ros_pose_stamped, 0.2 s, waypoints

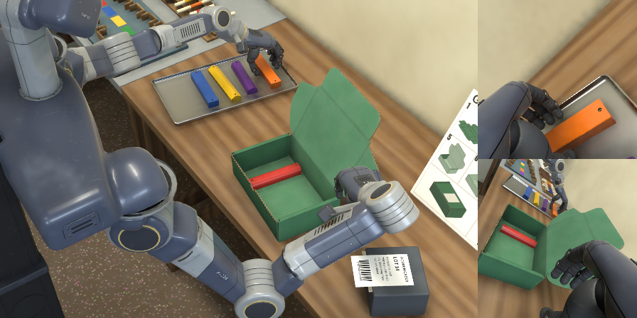R 492 -247 184, 10 24 -97, 36 90 26, 39, tips 15 20 124, 21 74 125, 4 74 126, -13 75 122, -27 77 110. L 729 377 25, 12 -2 -99, -98 17 -12, 42, tips 15 -18 124, 21 -76 125, 4 -75 125, -13 -76 122, -27 -77 110. Base. Camera -173 -942 1259, 37 61 -70, 84 -54 -3
right_pose: {position: {x: 0.4921, y: -0.2475, z: 0.1836}, orientation: {x: 0.187, y: 0.974, z: 0.126, w: 0.027}}
right_gripper: {position: 0.0395}
right_thumb: {thumb_x: 0.0149, thumb_y: 0.0196, thumb_z: 0.1240}
right_index: {index_x: 0.0214, index_y: 0.0739, index_z: 0.1251}
right_middle: {middle_x: 0.0036, middle_y: 0.0744, middle_z: 0.1256}
right_ring: {ring_x: -0.0128, ring_y: 0.0748, ring_z: 0.1215}
right_little: {little_x: -0.0273, little_y: 0.0768, little_z: 0.1095}
left_pose: {position: {x: 0.7295, y: 0.3768, z: 0.0252}, orientation: {x: -0.644, y: 0.763, z: -0.046, w: 0.039}}
left_gripper: {position: 0.0422}
left_thumb: {thumb_x: 0.0152, thumb_y: -0.0181, thumb_z: 0.1240}
left_index: {index_x: 0.0210, index_y: -0.0755, index_z: 0.1251}
left_middle: {middle_x: 0.0041, middle_y: -0.0751, middle_z: 0.1250}
left_ring: {ring_x: -0.0128, ring_y: -0.0756, ring_z: 0.1220}
left_little: {little_x: -0.0271, little_y: -0.0773, little_z: 0.1097}
base: {forward: 0.0000, left: 0.0000, turn_left: 0.000}

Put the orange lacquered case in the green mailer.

right_pose: {position: {x: 0.4922, y: -0.2475, z: 0.1835}, orientation: {x: 0.187, y: 0.974, z: 0.126, w: 0.026}}
right_gripper: {position: 0.0394}
right_thumb: {thumb_x: 0.0150, thumb_y: 0.0194, thumb_z: 0.1240}
right_index: {index_x: 0.0214, index_y: 0.0735, index_z: 0.1255}
right_middle: {middle_x: 0.0036, middle_y: 0.0745, middle_z: 0.1256}
left_pose: {position: {x: 0.7289, y: 0.3772, z: 0.0221}, orientation: {x: -0.644, y: 0.762, z: -0.046, w: 0.039}}
left_thumb: {thumb_x: 0.0153, thumb_y: -0.0179, thumb_z: 0.1240}
left_index: {index_x: 0.0210, index_y: -0.0756, index_z: 0.1251}
left_middle: {middle_x: 0.0042, middle_y: -0.0739, middle_z: 0.1250}
left_ring: {ring_x: -0.0128, ring_y: -0.0757, ring_z: 0.1220}
left_little: {little_x: -0.0272, little_y: -0.0762, little_z: 0.1097}
base: {forward: 0.0004, left: 0.0004, turn_left: 0.001}
